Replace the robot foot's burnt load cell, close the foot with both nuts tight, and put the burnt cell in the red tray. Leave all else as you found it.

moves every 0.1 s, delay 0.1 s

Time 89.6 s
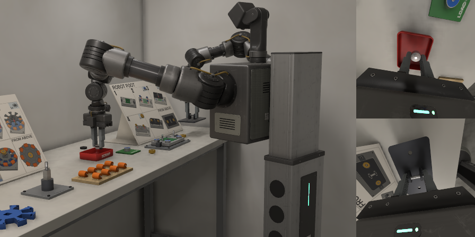C509 R518588805500600500589499455037e577499800 L422599691500600500585500448023e434510635

L501517499e498507501
L501508500e499502501
L501502500e500499500
hold
hold
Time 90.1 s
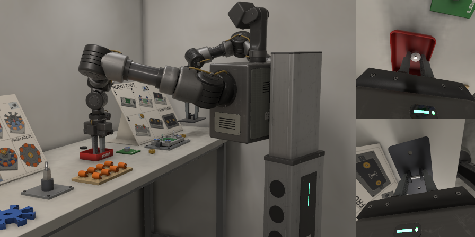C509 R518587805500600500589500455037e577499801 L423606690500600500585500448024e433513635

hold
L500500500
hold
hold
hold
L500500500500500500511
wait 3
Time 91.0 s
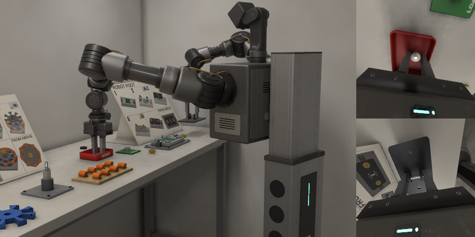C509 R518588805500600500589499455037e577499801 L423606690500600500585500448033e433513635

L500499500
L500491499
L501480499
L503479501500513500500
L505483504501529500503
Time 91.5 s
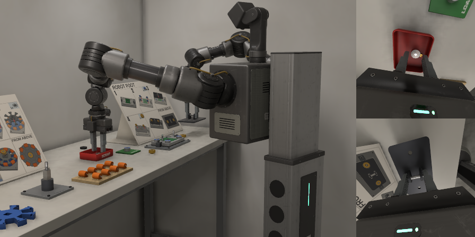C509 R518588805500600500589499455037e577499801 L423601690500600500584500446034e434511634

L508489506500540500500e504488505
L510492509500545500500e505486509
L513494511500547500500
L514495511500546500500
L514497511500547500500
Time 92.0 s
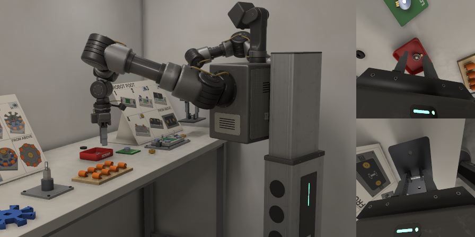C509 R518588805500600500589499455037e577499800 L428596695500600500521500402037e436505637

L513498511500546500503e500501509
L513499511500547500500e500502510
L513499511500547500500e503496511
L514499512501548500500e505492512
L515498512501546500500e504493512
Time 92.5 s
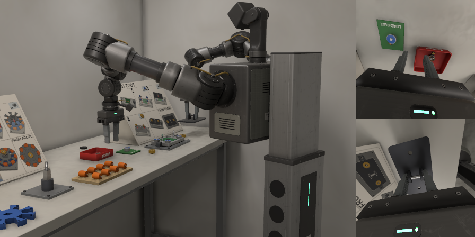C509 R518588805501600500589499455037e577499801 L435595701500600500438500421040e437503643

L514499511500546500500e501501511
L513499511500547500500e501502511
L513500511500547500500
L514499512500547500500
L514498511500546500500
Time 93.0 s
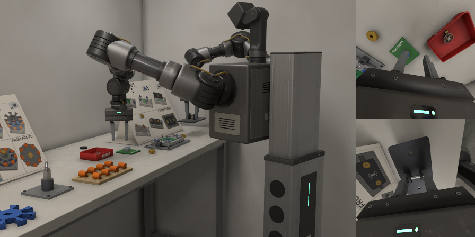C509 R518588805500600500589499455037e577499800 L442595707500600500400500497040e438502650

L513498511500545500500
L511499508500537500500
L508500506500526500500e500503505
L504500503501514500500e498506501
L501500501e498504500
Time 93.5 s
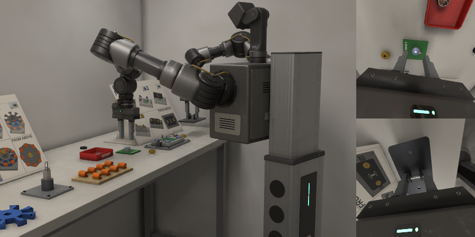C509 R518588805500600500589499455037e577499801 L448594712500600500419500559040e440500656

L500499500500501500500
hold
hold
L500505500
L500511501
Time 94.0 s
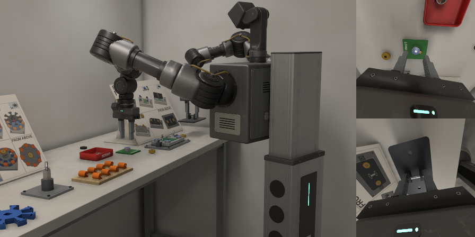C509 R518588805500600500589499455037e577499801 L448594712500600500421500561040e440501656

L500517501
L500520501
L500520500
L501516500
L501510500
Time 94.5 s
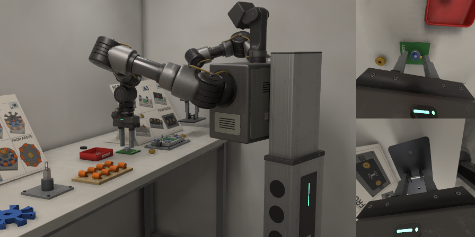C509 R518588805500600500589499455037e577499801 L448604713500600500421500561040e438507658

L500505500
hold
hold
L501499499500500500460
hold
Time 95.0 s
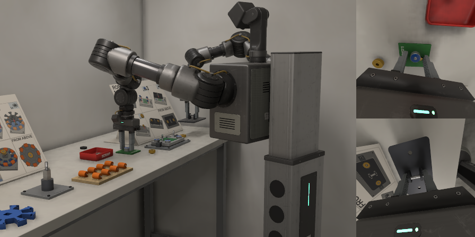C509 R518588805500600500589499455037e577499801 L448606713500600500421500561040e438509659

hold
L500500500
hold
hold
L500496500
L500490500500498500500
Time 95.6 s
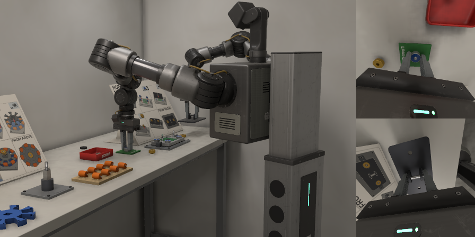C509 R518588805500600500589499455037e577499801 L448606713500600500421500561024e438509659

L502476502500487499500
L506464506500474499500
L515462517500465500500e512478510
L524468528500460500500
L531481537499459500500
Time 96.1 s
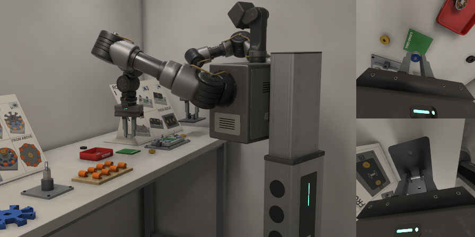C509 R518587805500600500589499455037e577499801 L452591718500600501403500524024e441501659

L534493542499458500500
L535500543499459501500e527496548
L535500542498458502500e534494551
L535498541497459503500e538497550
L536499541497459504500e542500549
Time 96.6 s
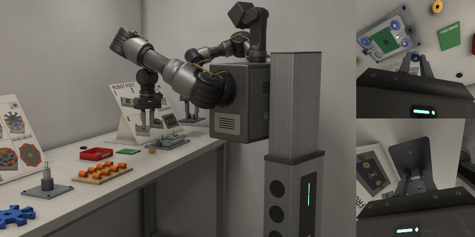C509 R518588805500600500589499455037e577499801 L470588740499600497414498449024e453498683

L535500542498458504500e546501546
L533502540499459505500e548503542
L530507535499463505500e546510539
L525512528498468505500e541514532
L514517516499480503500e524514520
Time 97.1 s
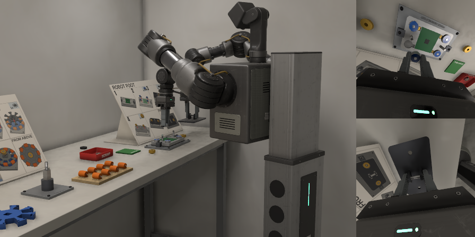C509 R518588805500600500589499455037e577499800 L487590762495599490471489405024e477500708

L504519505
L499519500
L499518499
L500512499
L500505500
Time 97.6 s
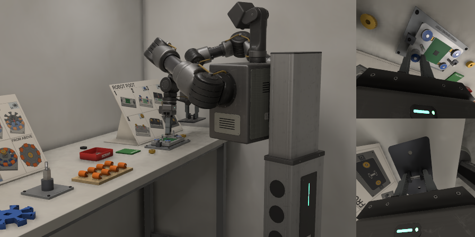C509 R518588805500600500589499455037e577499801 L489600764495599489482488402024e483508714

hold
L500499499
hold
hold
hold
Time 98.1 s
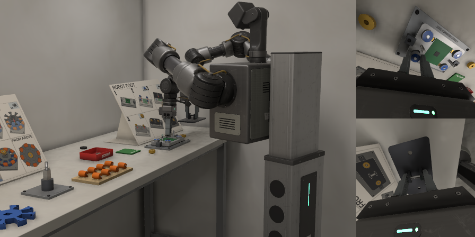C509 R518588805500600500589499455037e577499801 L489600764495599489482488402024e483508714

L500500499
L500501498
hold
L501501500
L501502501
L501502501
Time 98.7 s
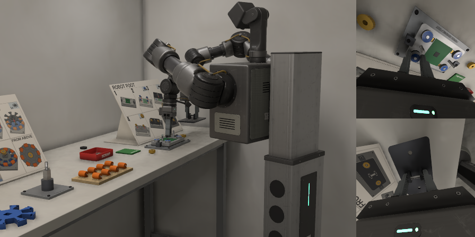C509 R518588805500600500589499455037e577499801 L489601764495599489482488402024e482509714

L500501500502500499500
L500502499504500498500
L500503499507500496500
L499503499508500495500
L500502499506500497500
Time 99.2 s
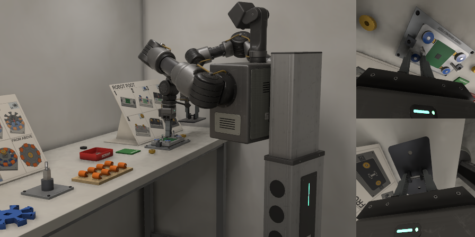C509 R518588805500600500589499455037e577499801 L490602764498600497482496402023e477509711

L500500499
hold
hold
L500500500500500500511
L500499499
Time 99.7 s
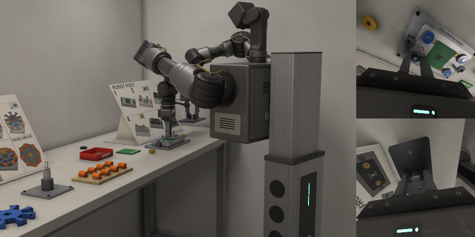C509 R518588805500600499589499455037e577499801 L489602764500600500482500402024e473510708

L500492499
R500498500 L500483500
R500496500 L500477500
R499493498 L500474497500498500500
R494489488 L497475487500486500500
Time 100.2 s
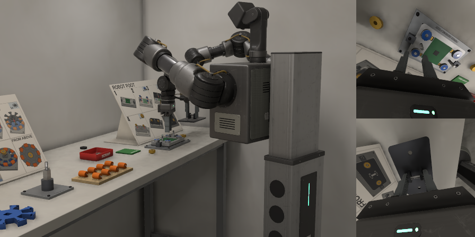C509 R518587805500600499589499455037e577499800 L489595764500600500482500402035e473506707

R488487477 L493479475500472500503e481486479
R482491465 L489486463500463499500e473488471
R478497457 L486493455500460499505e470489466
R476502454500500500500 L486498452500459500500e469495465
R476503455 L487500452499458500500e468500464
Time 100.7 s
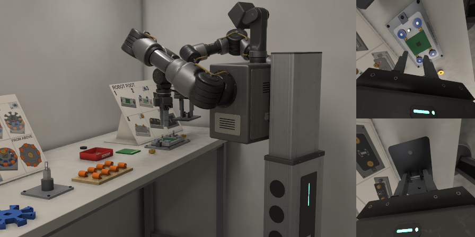C509 R510583789500600500589500455037e571496795 L485587747500600501539501408040e463499694

R477504456 L487501453499459499500e474495463
R477504455 L486501452499458499500e478492461
R477503454 L486500451499458500500e478496460
R477503455 L487502452499459500503e478503461
R477504456 L488510456500460500500e479509465
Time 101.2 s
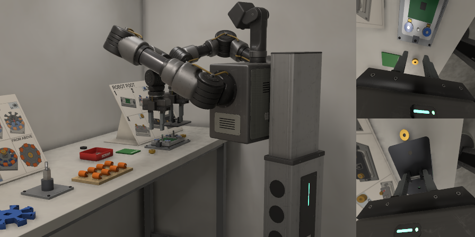C509 R497586765500600500589500455037e556498784 L478587721500600501592501462040e449497674

R480506461 L490518463500463499500e483514473
R486509472 L494520477499471499500
R492511485 L498518490499480500500
R497507495 L500511498499489500500
hold
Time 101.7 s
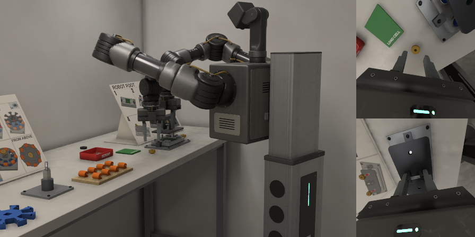C509 R489590749500600500589500455037e544502772 L474596707500600500599500515043e441503662

hold
hold
hold
hold
R500500500
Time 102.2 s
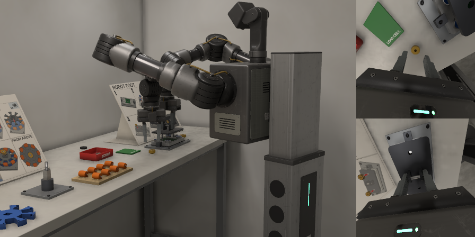C509 R489591749500600500589500455037e544503772 L474596707500600500599500516043e440504662

R500501499
R500502499
R500504499
R500505500
R501505500
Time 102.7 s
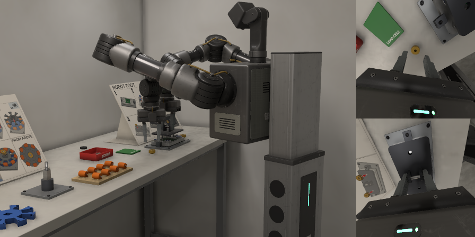C509 R489592749500600500589500455037e544503772 L474596708500600500599500516043e441504662

R501505500
R500505500
R500505500
R500504499
R501504500
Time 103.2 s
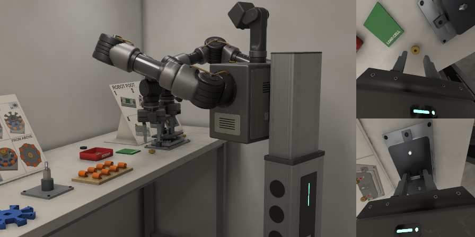C509 R489595749500600500589500455037e543506772 L474596708500600500599500516043e441504662

R501505500
R500505500
hold
hold
R500500500500500501515
R500501500
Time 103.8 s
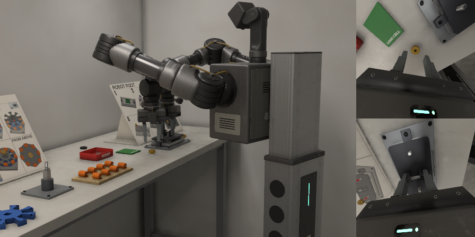C509 R489597749500600500589500455037e542507773 L474596708500600500599500516043e440504662

R501500500500500500500
R501494500
R500487499
R500482500
R501480502500497500497
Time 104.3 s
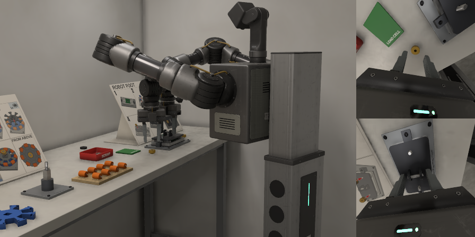C509 R489595749500600500589500455052e543506773 L474596708500600500599500516043e440504662

R505481512500483500500
R511484523500467500500e517477507
R516490534500457500495
R518496539500453500494 L501501501
R518500541500451500500 L500505501
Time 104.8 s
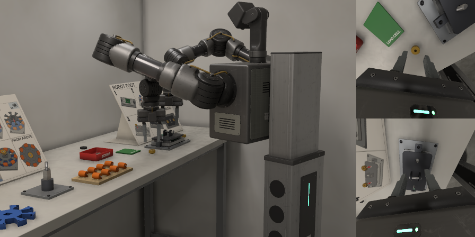C509 R493586758500600500600500495046e550496775 L474596707500600500599500516043e440504662

R518502541500451500500 L500511500
R518502541500451500500 L499517500
R518504539500452500500 L500520500
R517511537501451501500e516506519 L500520500
R514518532501454501500e513518524 L500517500
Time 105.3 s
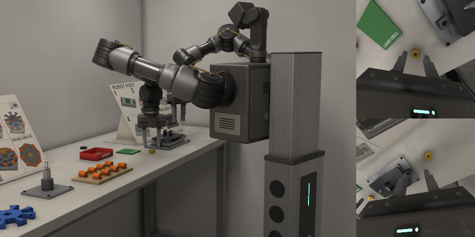C509 R502588780500600500565500576043e561492784 L474603708500600500599500516043e439509664

R509521521500463500500e506521519 L500511501
R504518510500474500500e500514509 L500505500500500500460
R501510502501487500500 L500501499500500500460
R501503499501496500500 L500499499501500500460
L500499500501500500470
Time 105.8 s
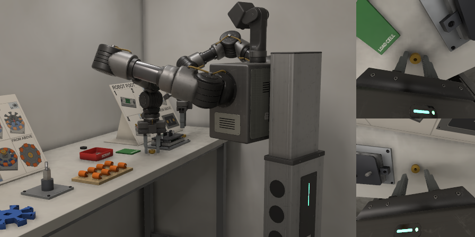C509 R506596789500600500513500599043e564499792 L474608708500600500599500516030e439513666

hold
R500500501
hold
hold
hold
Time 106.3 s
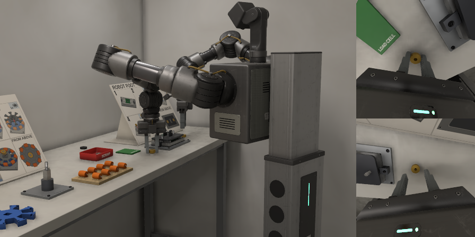C509 R507596789500600500512500599043e564499792 L474608708500600501599499516026e438513665

hold
L500497500
L501492500
L501481500
L502471503
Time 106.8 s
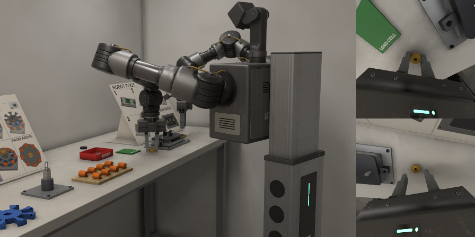C509 R506596789500600500512500599043e564499791 L474606708500600501599500516026e439512665

L504463509e512471500
R500501500 L506462517
R500505500 L510470529499499500500
R500511500 L513481538
R500518501 L514492543
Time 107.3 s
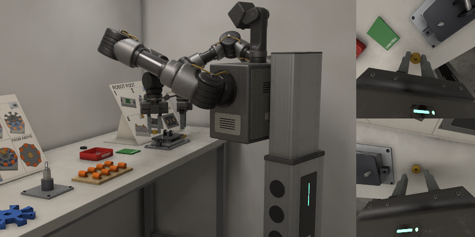C509 R506598789500600500512500599043e563499792 L477589717500600500599500517026e444499667

R500521501e497518507 L514500544
R500520500e498522509 L513507539
R500517500 L511512530
R500510500 L506513517
R500504499 L502510505
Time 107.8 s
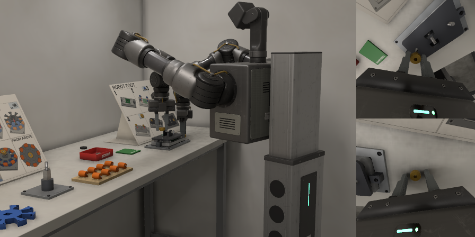C509 R507608789500600500512500599043e562508795 L484591737500600499599500517026e454500686

L500505499
hold
hold
R500500500500500500460
R500500500500500500460
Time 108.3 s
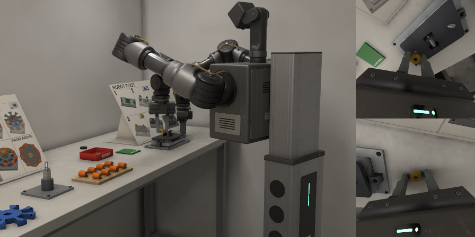C509 R507608789500600500512500599043e562509795 L484593737500600500599500517026e454503687

R500500500500500500460
R500500500500500500460
R501500500500500500472
hold
hold
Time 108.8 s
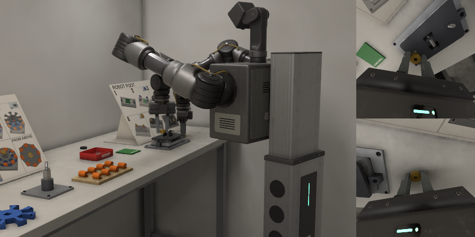C509 R507608789500600500512500599026e562509795 L484593737500600500599500517026e454502687

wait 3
L500500501
L500502501
L500503501
L500504500
L500504500
L500505500
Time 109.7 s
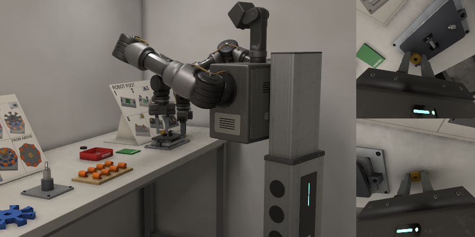C509 R507608789500600500512500599026e562509795 L483594738500600500599500517026e454503688

L500505500
L500505500
L500505500
L500504500
Le502497501
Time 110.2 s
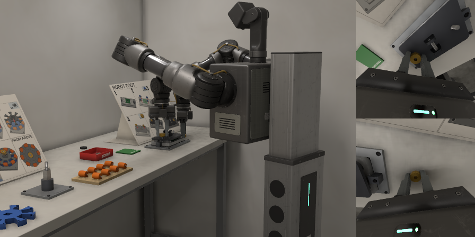C509 R507608789500600500512500599026e562509795 L483597738500600500599500517026e454505689

L500500500
hold
L500500500500501500500
L500500500500518500500
L500500500500540500500
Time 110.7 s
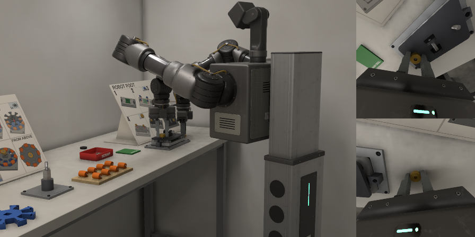C509 R507608789500600500512500599026e562509795 L483598738500600500599500517026e454505689

L500500500501552501500
L500500500501555500500e505491500
L500500500500554500500
L500500500500555501500
L500500500500555501500e506491501
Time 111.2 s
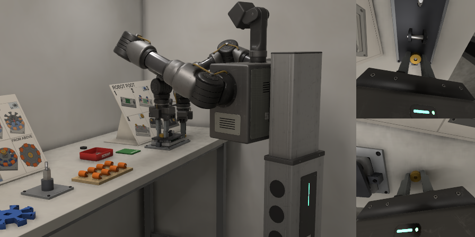C509 R507608789500600500512500599026e562509795 L484598738500600500575500434026e456501689

L500500500500554501500
L500500500500555501500e507490501
L500500500500554500500
L499500500500555500500e507490501
L499500500500555501500
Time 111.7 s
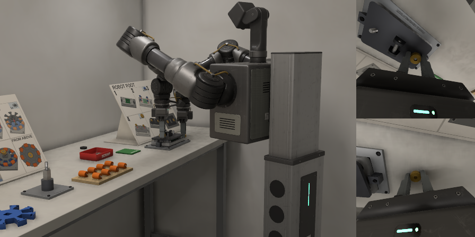C509 R507608789500600500512500599026e562509795 L484598737500600500483500401026e459497689

L499500500500555501500
R499500500 L499500501500555500500e507492501
L499500501500555500500
L500500501500554500500e502498500
L500500501500555500500
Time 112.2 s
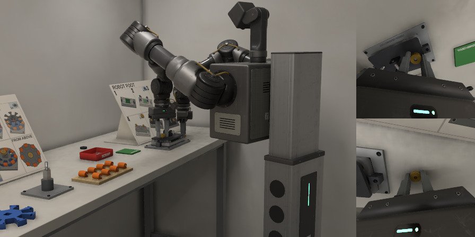C509 R507608789500600500512500599026e561509795 L484598737500600500407500462026e463492690

L500500501500555500500
L500500501500555500500e500501501
L500500501500555500500
L500500501500555500500
L500500501500555501500e498503500
